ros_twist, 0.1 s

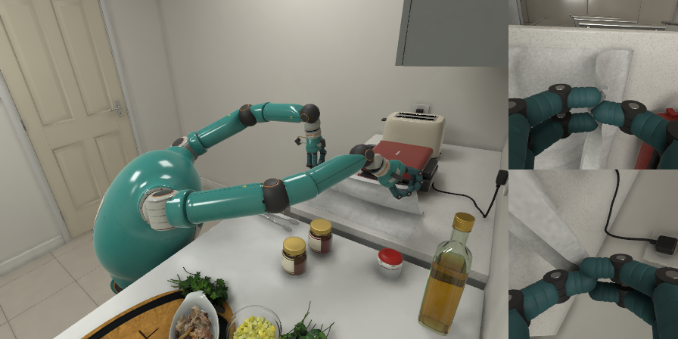R 874 -219 135, 82 0 -57, 56 11 82, 0, tips 0 -6 129, 12 -1 129, -12 3 131. L 637 41 116, 20 8 -98, 69 70 20, 0, tips 0 8 129, 12 -3 130, -12 -3 131. Camera 304 -969 614, 6 90 -43, 99 -10 -7

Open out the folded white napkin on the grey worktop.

right_twist: {linear: {x: -0.058, y: -0.061, z: -0.091}, angular: {x: -0.07, y: 0.38, z: -0.03}}
right_gripper: {position: 0.000}
right_thumb: {thumb_x: 0.000, thumb_y: 0.000, thumb_z: 0.000}
right_index: {index_x: 0.000, index_y: 0.000, index_z: 0.000}
right_middle: {middle_x: 0.000, middle_y: 0.000, middle_z: 0.000}
left_twist: {linear: {x: -0.055, y: -0.054, z: -0.091}, angular: {x: -0.11, y: 0.28, z: 0.01}}
left_gripper: {position: 0.000}
left_thumb: {thumb_x: 0.000, thumb_y: 0.000, thumb_z: 0.000}
left_index: {index_x: 0.000, index_y: 0.000, index_z: 0.000}
left_middle: {middle_x: 0.000, middle_y: 0.000, middle_z: 0.000}
